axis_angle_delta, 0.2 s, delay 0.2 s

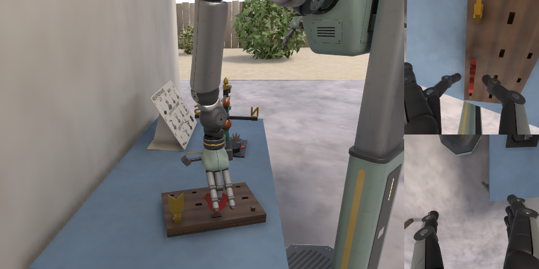R 459 -371 453, 0 0 -100, 76 65 0, 126, tips 0 -75 145, 23 74 147, 0 74 147, -23 74 147. L 134 517 118, -6 3 -100, 87 -49 -6, 40, tips 0 30 145, 23 -103 129, 0 -28 147, -23 -100 131. Base. Camera -438 1051 609, 71 -60 -36, -65 -76 -2

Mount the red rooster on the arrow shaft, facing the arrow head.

right position: 0.0 0.0 0.0; middle: 0.0 0.0 0.0; ring: 0.0 0.0 0.0
left position: 0.1 -0.1 -0.3; rotation: 0.49 0.09 0.87 0.1; gripper: 3.6; thumb: 0.0 -0.2 0.0; index: 0.0 0.0 0.0; middle: 0.0 0.2 0.0; ring: 0.0 -0.3 -0.2
base: 0.0 0.0 0.0
